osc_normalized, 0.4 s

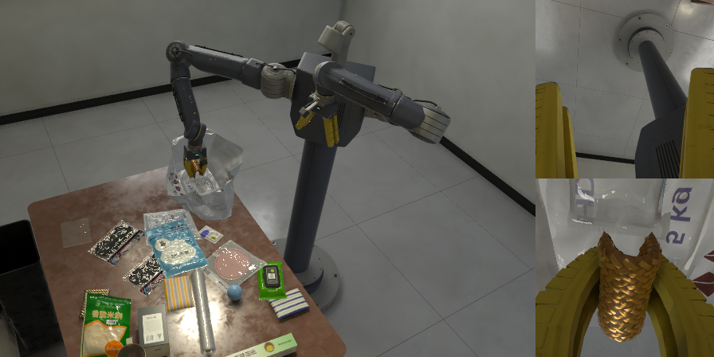R 193 -526 28, 0 0 -100, 63 -78 0, 29. L 365 -3 503, 0 0 -100, -45 -89 0, 110. Camera 1722 84 1456, -74 -13 -66, -25 96 9

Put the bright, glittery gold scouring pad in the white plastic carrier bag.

[-0.001, -0.001, -0.027, 0.000, 0.004, 0.001, -0.23, 0.000, 0.000, 0.000, 0.000, 0.000, 0.000, -1.00]
